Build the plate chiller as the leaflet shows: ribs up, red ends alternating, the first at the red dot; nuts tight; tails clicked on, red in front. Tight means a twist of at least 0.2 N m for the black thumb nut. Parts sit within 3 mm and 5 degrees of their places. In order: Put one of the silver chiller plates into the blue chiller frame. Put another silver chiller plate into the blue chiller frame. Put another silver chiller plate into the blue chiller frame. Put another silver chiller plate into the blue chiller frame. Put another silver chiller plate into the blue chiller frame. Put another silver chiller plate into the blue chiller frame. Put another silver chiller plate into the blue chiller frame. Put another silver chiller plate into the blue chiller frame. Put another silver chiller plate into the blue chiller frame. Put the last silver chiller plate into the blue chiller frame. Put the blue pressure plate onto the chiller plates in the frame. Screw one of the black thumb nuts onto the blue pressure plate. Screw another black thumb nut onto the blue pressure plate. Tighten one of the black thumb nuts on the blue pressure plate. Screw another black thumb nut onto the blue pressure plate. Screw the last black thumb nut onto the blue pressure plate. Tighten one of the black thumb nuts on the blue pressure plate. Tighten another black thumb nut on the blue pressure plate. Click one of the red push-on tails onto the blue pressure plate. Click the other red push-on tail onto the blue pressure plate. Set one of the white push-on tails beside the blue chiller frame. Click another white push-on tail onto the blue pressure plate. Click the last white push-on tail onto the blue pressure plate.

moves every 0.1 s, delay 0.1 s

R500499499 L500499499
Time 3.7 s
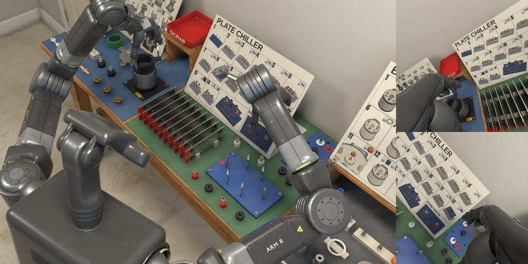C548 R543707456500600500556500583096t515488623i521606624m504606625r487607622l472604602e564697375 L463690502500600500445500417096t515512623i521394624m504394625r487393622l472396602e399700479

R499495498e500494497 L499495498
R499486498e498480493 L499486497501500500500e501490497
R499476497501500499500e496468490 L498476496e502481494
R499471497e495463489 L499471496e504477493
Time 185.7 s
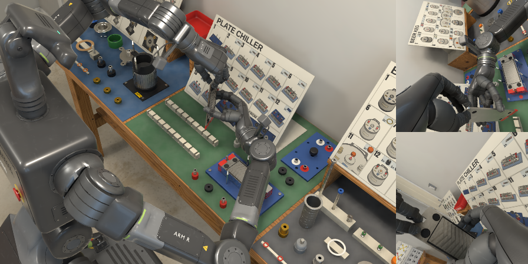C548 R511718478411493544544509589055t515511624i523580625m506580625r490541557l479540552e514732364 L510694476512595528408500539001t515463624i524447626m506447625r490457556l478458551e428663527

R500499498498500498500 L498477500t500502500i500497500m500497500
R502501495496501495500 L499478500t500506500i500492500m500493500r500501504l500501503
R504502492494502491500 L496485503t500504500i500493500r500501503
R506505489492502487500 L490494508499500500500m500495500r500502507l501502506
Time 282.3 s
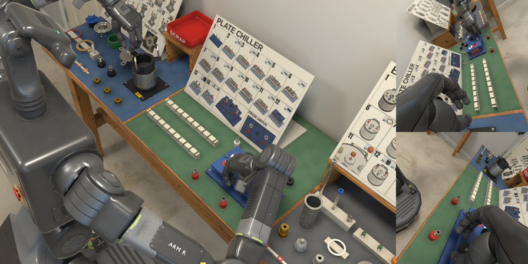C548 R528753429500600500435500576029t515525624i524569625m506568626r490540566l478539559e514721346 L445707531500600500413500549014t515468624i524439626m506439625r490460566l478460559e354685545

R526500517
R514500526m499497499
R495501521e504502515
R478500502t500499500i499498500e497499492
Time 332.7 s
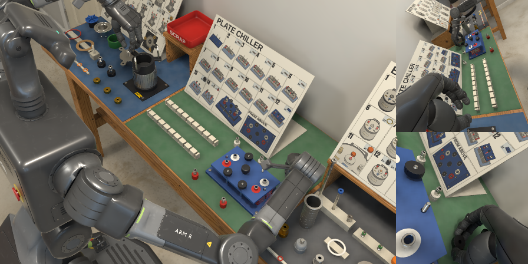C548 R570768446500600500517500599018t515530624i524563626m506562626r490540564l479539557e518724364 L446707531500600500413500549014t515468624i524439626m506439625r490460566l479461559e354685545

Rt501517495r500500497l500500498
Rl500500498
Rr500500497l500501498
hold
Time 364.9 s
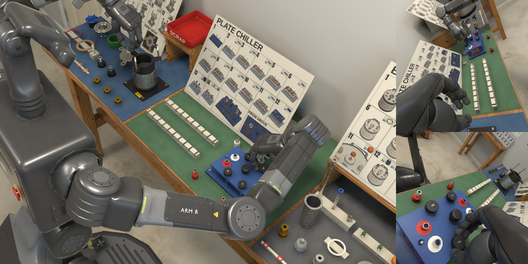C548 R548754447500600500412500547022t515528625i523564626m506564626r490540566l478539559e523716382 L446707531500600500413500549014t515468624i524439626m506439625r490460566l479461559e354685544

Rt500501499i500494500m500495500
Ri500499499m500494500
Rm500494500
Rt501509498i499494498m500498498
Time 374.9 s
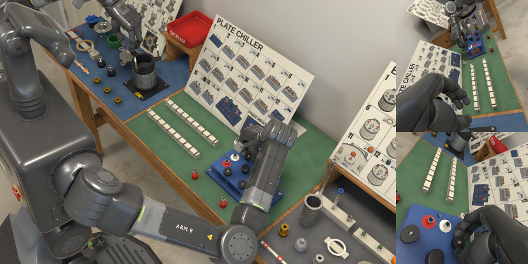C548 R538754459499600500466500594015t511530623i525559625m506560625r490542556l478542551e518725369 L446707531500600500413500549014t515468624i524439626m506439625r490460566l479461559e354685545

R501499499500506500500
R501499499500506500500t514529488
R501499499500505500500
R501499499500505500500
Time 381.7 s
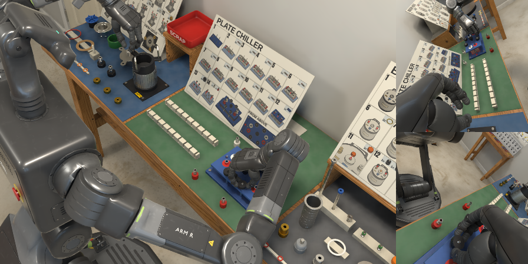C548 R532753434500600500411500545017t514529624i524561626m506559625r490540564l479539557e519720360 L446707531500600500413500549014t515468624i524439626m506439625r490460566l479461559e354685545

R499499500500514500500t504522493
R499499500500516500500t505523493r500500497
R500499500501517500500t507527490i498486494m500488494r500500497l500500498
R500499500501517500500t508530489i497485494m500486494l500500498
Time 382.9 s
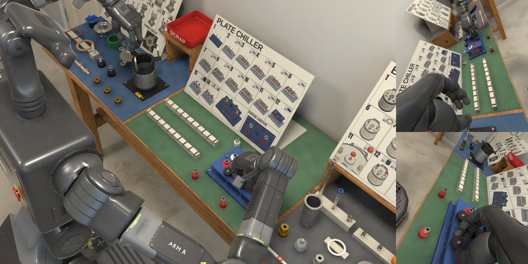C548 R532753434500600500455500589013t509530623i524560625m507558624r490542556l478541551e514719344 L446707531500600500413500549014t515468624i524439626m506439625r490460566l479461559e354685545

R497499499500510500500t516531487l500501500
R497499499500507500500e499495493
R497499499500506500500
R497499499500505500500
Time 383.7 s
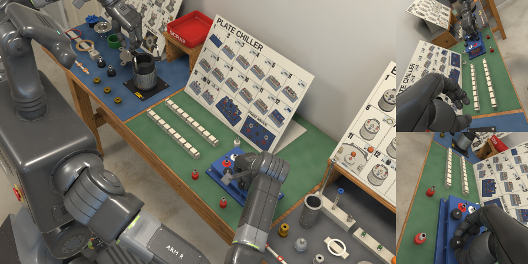C548 R532753434500600500474500597013t510530624i523560625m505557624r490543556l478542551e513717340 L446707531500600500413500549014t515468624i524439626m506439625r490460566l479461559e354685545

R497499499500505500500t518532486i497481492m500490495
R497499499500505501500
R497499499500505501500
R497499499500505500500t519532486
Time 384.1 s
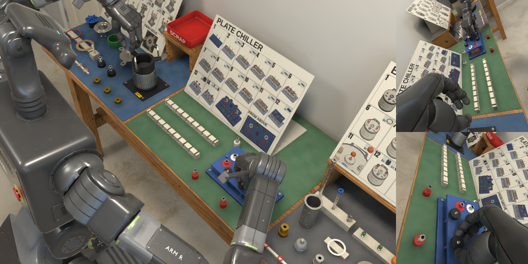C548 R532753434500600501481499598013t510530623i523561625m505556624r490543556l478542551e512717339 L446707531500600500413500549014t515468624i524439626m506439625r490460566l479461559e354685545

R497499499499505500500
R497499499499505500500
R497499500500506500500
R496499500500506500500
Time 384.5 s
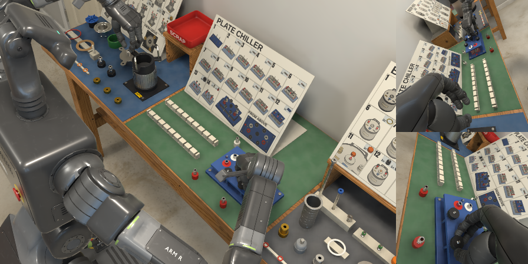C548 R532753434500600500487500599014t511530624i523561625m505556624r490543556l478542551e512716338 L446707531500600500413500549014t515468624i524439626m506439625r490460566l479461559e354685545

R499499499500500500500t519532486i497480492m501491496
hold
hold
hold
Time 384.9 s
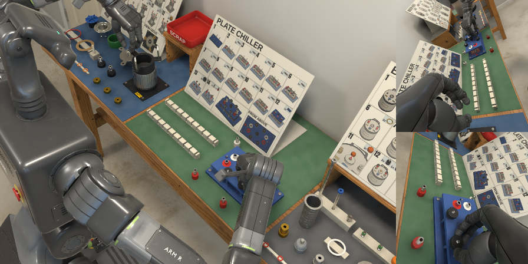C548 R533753434500600501488499599014t512530624i523562626m506556624r490543556l478542551e512716338 L446707531500600500413500549014t515468624i524439626m506439625r490460566l479461559e354685545

hold
R499499499500500500500
hold
Ri498477490m500501501
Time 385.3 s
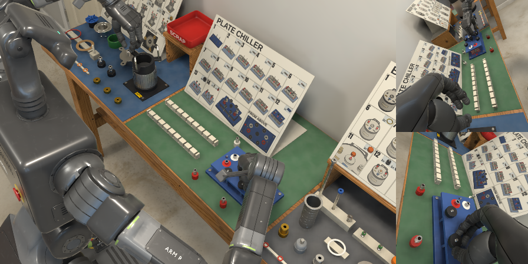C548 R534753433501600501488499599009t517532624i522563626m506549621r490543556l478542551e512716338 L446707531500600500413500549014t515468624i524439626m506439625r490460566l479461559e354685545

Rm500504503
hold
Rt507516495i502486496m500502501
Rt500499500i502499500m500499499
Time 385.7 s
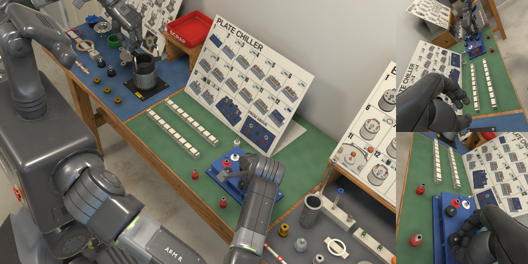C548 R534753433501600501488499599009t517532624i518563626m505550622r490543556l478542551e512716338 L446707531500600500413500549014t515468624i524439626m506439625r490460566l479461559e354685545

Ri501501500m500500499
Rt501498500i501502500m500501499
Rt502499500i501502500m500502500
Rt502498500i500503500m501503500
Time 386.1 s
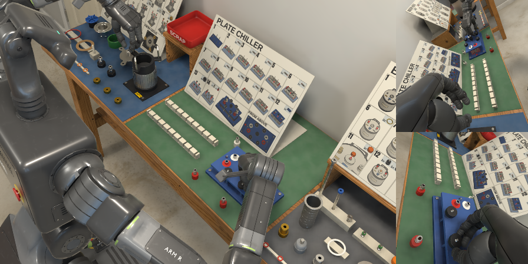C548 R533753433501600501489499599014t515529624i520565626m505550621r490543556l478542551e512716338 L446707531500600500413500549014t515468624i524439626m506439625r490460566l479461559e354685545

Rt501493500i501507500m501517502r500498504l500499503
Rt500492500i502506500m501521503r500499503
Rt499495500i501502499m501524503r500498507l501498506
Rt499500500i502500499m501515502r500499506
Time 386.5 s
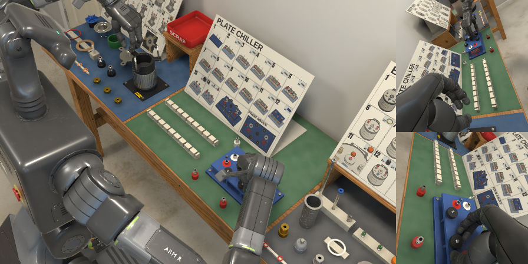C548 R532752433500600502488498599032t516522624i522570626m506566623r490542560l477541554e512716337 L446707531500600500413500549014t515468624i524439626m506439625r490460566l479461559e354685545

Rm500507502l501499504
Ri502500500m500500502r500499503l501499503
Rm499497502
Rr500500501
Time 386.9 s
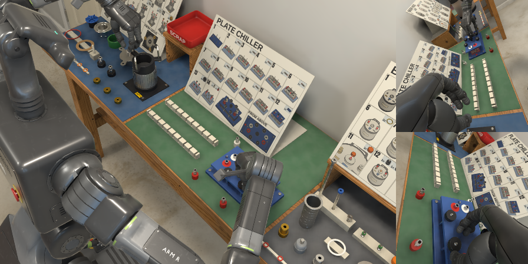C548 R532751434501600503488497599032t515523624i523570625m507571624r490540565l478539559e512716337 L445707531500600500413500549014t515468624i524439626m506439625r490460566l479461559e354685545

R500507498497489500500m499498501r500500501
R500508498497471500500
R500507499497456500500m500500501
R500506500497450500500
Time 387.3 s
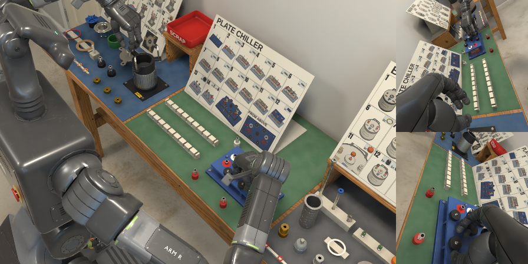C548 R532753433501600502455499590031t515523624i523570625m506569625r490540566l479539559e514718344 L446707531500600500413500549014t515468624i524439626m506439625r490460566l479461559e354685545

R500500501498449500500
R499499500499449500500
R497498500500459500500
R495499501499479500500
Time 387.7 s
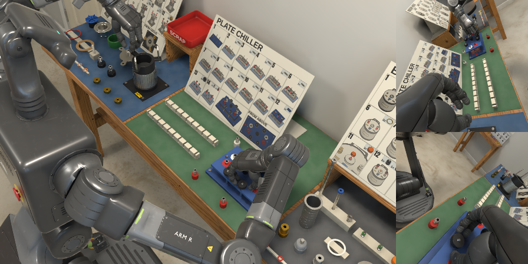C548 R532753434500600501409499542032t515523624i523570625m506570626r490540566l479539559e520720361 L446707531500600500413500549014t515468624i524439626m506439625r490460566l479461559e354685545

R495500500499494500500
hold
hold
hold
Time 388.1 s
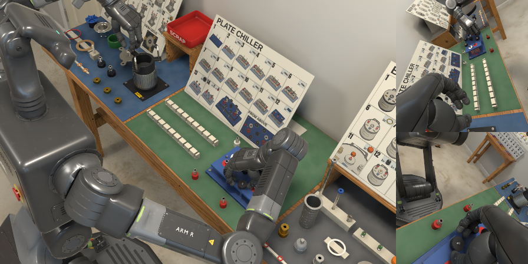C548 R531754434500600500407500537032t515523624i523570625m506570626r490540566l479539559e520720362 L446707531500600500413500549014t515468624i524439626m506439625r490460566l479461559e354685545

hold
R500498499t500504500i500495500m500495500
R501498498
Ri500495500m500494500
Rt500498500i500495500m500494500
Ri500495500m500494500
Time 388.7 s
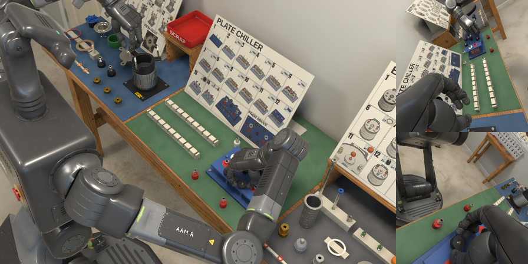C548 R531753434500600500407500537024t515526624i523565625m506564626r490540566l479539559e520720362 L446707531500600500413500549014t515468624i524439626m506439625r490460566l479461559e354685545

Ri500495500m500494500
Ri500499500m500494500
Rm500494499
Rt501512498i499494498m500495497r500500499l500500499
Rt502524494i498487496m499490494r500500497l500500498
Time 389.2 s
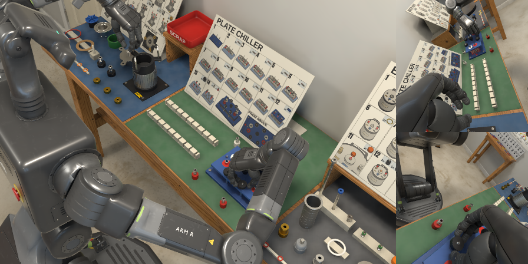C548 R531753434500600501407500537022t515523624i524562626m506558626r490540566l479539559e520720362 L446707531500600500413500549014t515468624i524439626m506439625r490460566l479461559e354685545

R501500499500504500500t503532488i497483493m499485491l501500497
R501499499500508500500t503527491i498485495m499487493r500500497
R500499499500510500500t502521494i498487496m500488495r500500497l501501497
R500499498500512500500t503524492i498485495m499487494
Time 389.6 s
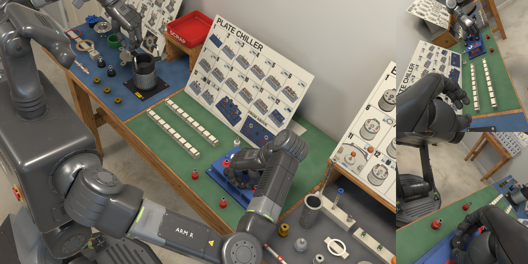C548 R531753434500600500410500544016t514528624i524560625m506557625r490540563l479539556e520720360 L446707531500600500413500549014t515468624i524439626m506439625r490460566l479461559e354685545

R500500498500514500500t504527490i497484494m499485493r500500497l500500498
R500500499500516500500t506529489i497484494m499484492r500500497l500500498
R500499499500517500500t507530488i497483493m500484491l500500498
R500499498500517500500m500486492r500501497l500501498
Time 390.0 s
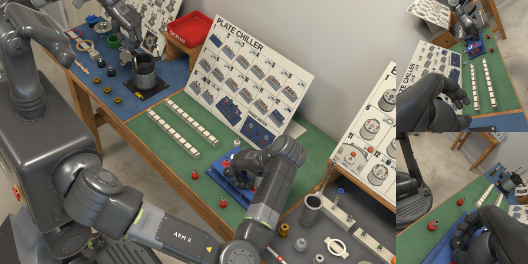C548 R531753434500600500421500561014t512528624i524559625m506556625r490540559l479540554e518720355 L446707531500600500413500549014t515468624i524439626m506439625r490460566l479461559e354685545

R499500497500516500500t508530488i496483493
R499500497500515500500
R499499498500515500500t511529489m499485492r500501499l500501499
R499499498500515500500e496495485
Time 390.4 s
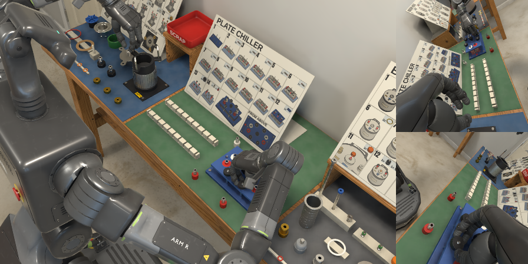C548 R532753434500600500437499577013t509530623i525559625m506557625r490541557l479540552e516720349 L446707531500600500413500549014t515468624i524439626m506439625r490460566l479461559e354685545

R499499498500515500500t514529489r500501499l500501499
R499499498500514500500
R499499498500511500500t517529489i496483493r499502499
R499499498500508500500
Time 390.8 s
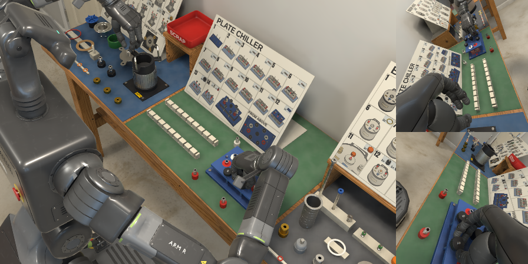C548 R532753434500600501453499588013t507530623i525558625m507557625r490542556l478542551e515719345 L446707531500600500413500549014t515468624i524439626m506439625r490460566l479461559e354685545

R499499498500506500500t519529488m498484491
R499499497500506500500t520530488
R499499499500499500500t521530488i494483492m500485492
Ri493480491m503493497
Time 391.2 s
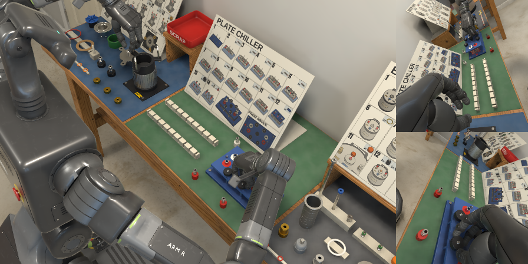C548 R532753434500600501460499591008t507532622i527559626m502552623r490543556l478542551e514718344 L446707531500600500413500549014t515468624i524439626m506439625r490460566l479461559e354685545

Rt521528488i493478490
hold
hold
R498498499500500500500i498478490
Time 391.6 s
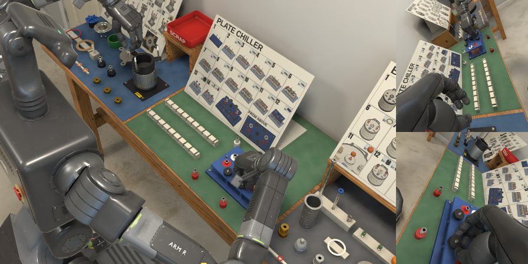C548 R533753434500600501457499590010t512531623i521561626m505550623r490543556l478542551e514719344 L446707531500600500413500549014t515468624i524439626m506439625r490460566l479461559e354685545

hold
Rm500496498
Rt512525489i504482493m500496498
hold
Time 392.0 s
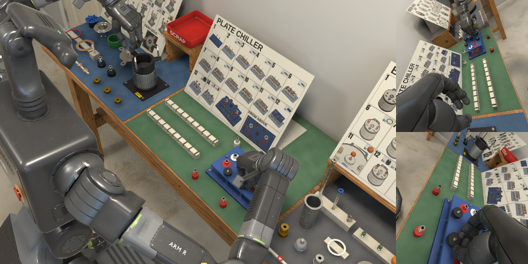C548 R534753434501600502457499590004t516533623i516559625m505546620r490543556l478542551e515719345 L446707531500600500413500549014t515468624i524439626m506439625r490460566l479461559e354685545

Rt510522492i502482493m500498498
Rt503510497i498491497m500501500
R491499497t498500500i496499500m500503502
Rt499499500i497501500m500504502
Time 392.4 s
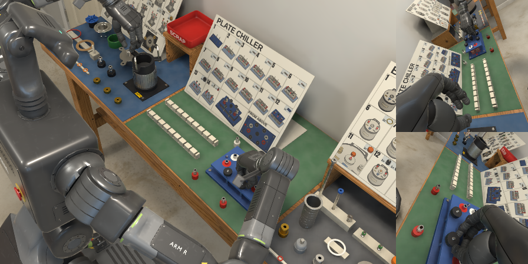C548 R534753435501600502457499590005t516533623i520561626m505544619r490543556l478542551e515718344 L446707531500600500413500549014t515468624i524439626m506439625r490460566l479461559e354685544

Rt501499499i498501499m500504501
Rt503499500i498501499m500504501
Rt504497499i499502499m500506501
Rt503492501i501509500m500521505r500498504l500498504
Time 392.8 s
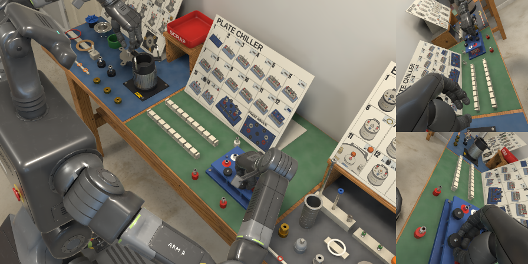C548 R533753434500600501457499590010t514529623i517564625m505546619r490543556l478542551e514719344 L446707531500600500413500549014t515468624i524439626m506439625r490460566l479461559e354685545

Rt502491501i503511500m501526506r500499504l500499503
Rt500494501i505508500m502531506r500498507l501498506
Rt499500501i504500500m501513503
Ri503497500m501501501r500499505l501499504
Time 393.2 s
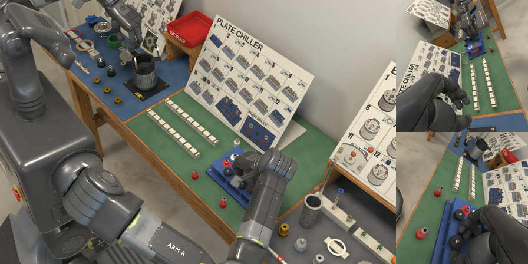C548 R532753434500600501457499590037t516521624i521573625m506574625r490541561l478540556e514719344 L446707531500600500413500549014t515468624i524439626m506439625r490460566l479461559e354685545

hold
R497499498i501498500m500495500l500500502
R494499496r500500501
R494500496r500500501
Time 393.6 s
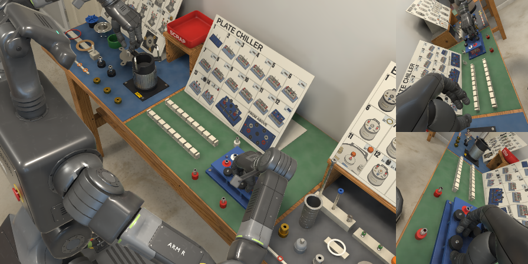C548 R532753434500600501457499590032t515524625i523570625m507570625r490540565l478539559e514718344 L446707531500600500413500549014t515468624i524439626m506439625r490460566l479461559e354685545

R495500497
R497499498500485500500
R499499499499465500500
R500499500499452500500
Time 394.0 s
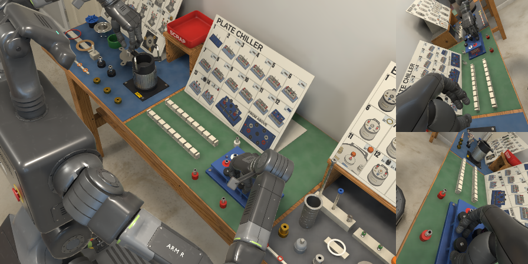C548 R530753433500600501444499583031t515523625i523570625m506570625r490540566l478539559e516719348 L446707531500600500413500549014t515468624i524439626m506439625r490460566l479461559e354685545

R500499501500449501500
R500498500500462501500
R499498500500483500500
R499499499
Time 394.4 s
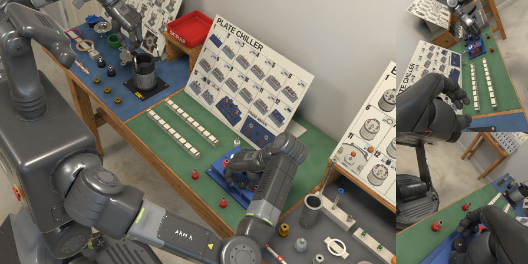C548 R531753433499600501408499538032t515523625i523570625m506570625r490540566l478539559e520720361 L446707531500600500413500549014t515468624i524439626m506439625r490460566l479461559e354685545

hold
hold
hold
R501499501t500502500i500497500m500496500
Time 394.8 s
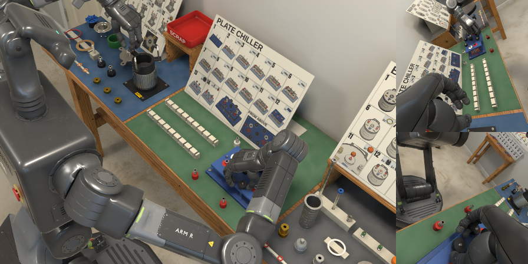C548 R530753433499600501407499537032t515523625i523570625m506570625r490540566l478539559e520720361 L446707531500600500413500549014t515468624i524439626m506439625r490460566l479461559e354685545

R503499502t500501500i500495500m500495500
Rm500494500
Ri500495500m500494500
R500499499i500495500m500494500
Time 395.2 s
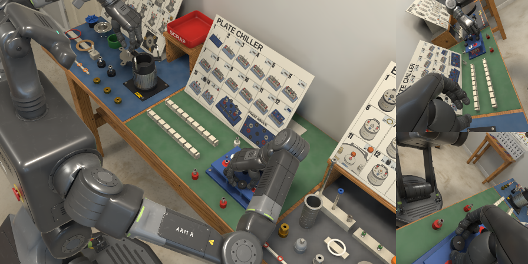C548 R531754434499600501407499537026t515524625i523565625m506564626r490540566l478539559e520720362 L446707531500600500413500549014t515468624i524439626m506439625r490460566l479461559e354685545

Ri500495500m500494500
Ri500495500m500494500
Rt500505499i500498499m500498499
Rt501515496i499494497m499494496r500500498l501500499
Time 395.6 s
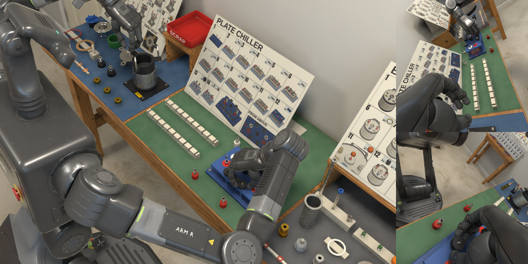C548 R531753434499600501407499537021t515524625i524561626m506559626r490540566l478539559e520720363 L446707531500600500413500549014t515468624i524439626m506439625r490460566l479461559e354685545

Rt502526492i498489496m499489494r500500497l501500497
R500499499500503500500t503532488i497484494m499485492
R500498499500507500500r500500497
R500498499500511500500t504531488i497483493m499484492r500500497l501501498
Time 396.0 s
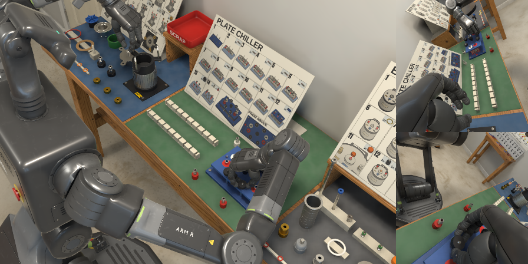C548 R531754434499600500408499540016t514528624i524561625m506558625r490540563l479539557e520720361 L446707531500600500413500549014t515468624i524439626m506439625r490460566l479461559e354685545

R500499499500512500500l501501498
R500499499500514500500r500500497l500501498
R499499499500516500500l500500498
R498499499500517500500t507530488m501486493r500501497l500500498
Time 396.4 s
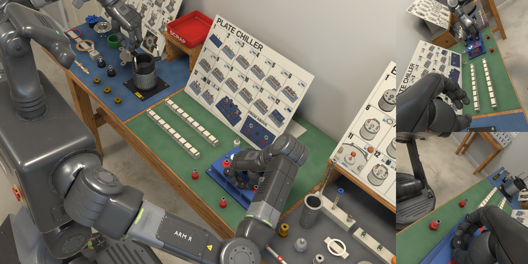C548 R532754434499600500417499556014t512529624i524560625m504557625r490540560l479540554e518721357 L446707531500600500413500549014t515468624i524439626m506439625r490460566l479461559e354685545

R498499499500517500500
R498498498500516500500t509530488r500501498l500501498
R498498497500515501500
R498498497500515501500t511531488i497485494r500501498
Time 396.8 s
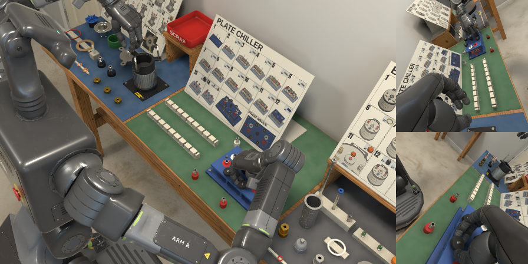C548 R531754434499600501433499574014t509529623i524559625m507557625r490541557l478541552e516720351 L446707531500600499413500549014t515468624i524439626m506439625r490460566l479461559e354685545

R498498497500515500500e496495485
R498498497500515500500t514530488m498484492r500501499l500501499
R498498497500514500500t516530488r500501499
R498499498500511500500
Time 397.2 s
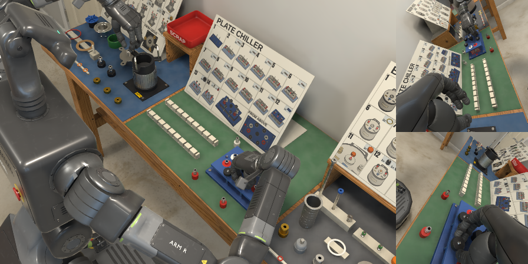C548 R531754434499600501449498586014t506530623i523559624m508558625r490542556l478542551e515719345 L446707531500600500413500549014t515468624i524439626m506439625r490460566l479461559e354685545

R498499497499508500500t519530488m497483491
R497498497499506501500
R497499496499505501500t520531487m495482490
R496499496500505500500
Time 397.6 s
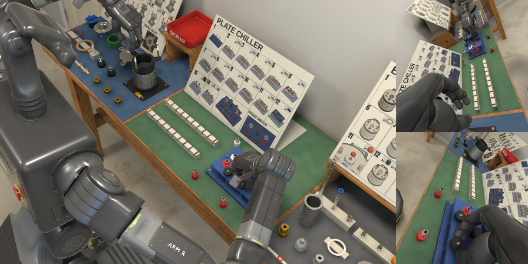C548 R532753434499600501459498591014t507530623i523559625m510558625r490543556l478542551e514719343 L446707531500600499413500549014t515468624i524439626m506439625r490460566l479461559e354685545

R496499496500505500500t522531487i498485494
R496498496499505500500
R495498496499505501500t523531487i497485494m495481489
R495499496499505501500
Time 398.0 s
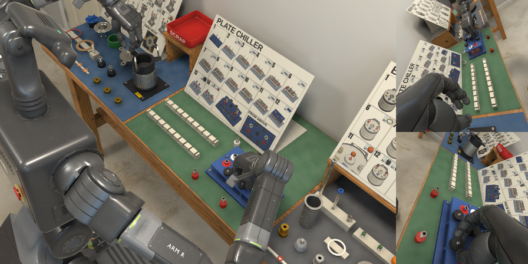C548 R532753434499600502465498594013t507531623i525559625m510558625r490543556l478542551e513718342 L446707531500600500413500549014t515468624i524439626m506439625r490460566l479461559e354685545

R495499496499505501500
R493498496499505501500t510528489i497484494m502493496
R492498497499505501500
R491499498499504500500
